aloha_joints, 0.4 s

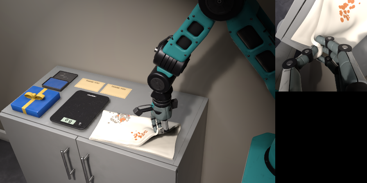R joints -1 34 123 5 19 45, 436 -15 888, 7 -7 -100, 69 -72 10, 3, tips 0 -12 121, 19 -1 122, 0 5 124, -19 -3 122. Camera 139 711 1622, 37 -72 -59, -90 -42 -6
[-0.019, 0.593, 2.143, 0.079, 0.339, 0.794, 0.03, 0.000, -0.012, 0.121, 0.019, -0.001, 0.122, 0.000, 0.005, 0.124, -0.019, -0.003, 0.122]

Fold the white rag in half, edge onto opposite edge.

[-0.118, 0.661, 2.278, 0.138, 0.079, 0.844, 0.00, 0.000, -0.004, 0.118, 0.019, -0.002, 0.121, 0.000, -0.002, 0.121, -0.019, -0.005, 0.121]
